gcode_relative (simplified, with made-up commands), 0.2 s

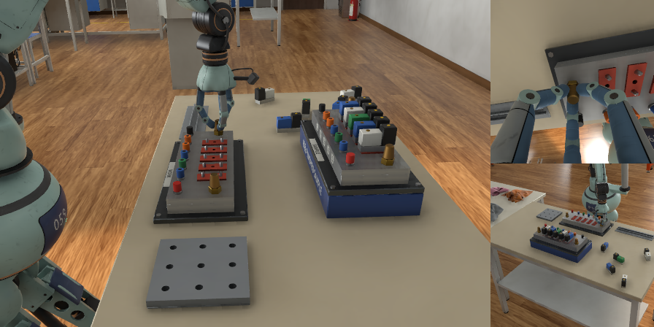R 398 230 895, 0 -1 -100, -69 -73 1, 13, tips 0 -13 146, 13 8 146, -12 7 146. Base. Camera 381 -812 1294, 7 89 -44, 100 -9 -2

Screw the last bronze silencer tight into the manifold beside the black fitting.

G91 G1 X0.1 Y0.3 Z-0.1 A0.0 B0.0 C1.0 S0.0
M100 (thumb) 0.0 -5.5 3.3
M100 (index) 6.8 4.7 5.3
M100 (middle) -8.3 3.7 6.0
